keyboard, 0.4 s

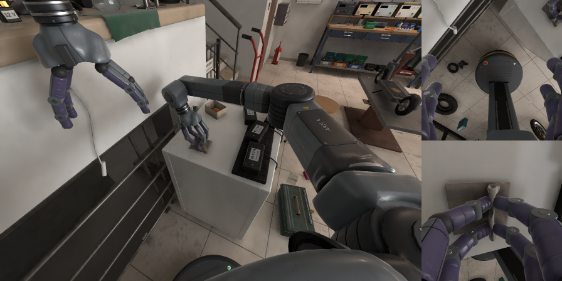R -50 543 540, 37 92 -12, 87 -39 -30, 0, tips 22 -8 176, 22 11 177, -22 9 177, -22 -10 175. L -261 219 329, 0 100 0, 94 0 34, 151, tips 22 88 176, 22 -88 176, -22 -88 176, -22 88 176. Head -20 45. Camera 1435, 0 71 71, 100 0 0

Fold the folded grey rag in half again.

R> a7 f3 w6 k1 e1 l1
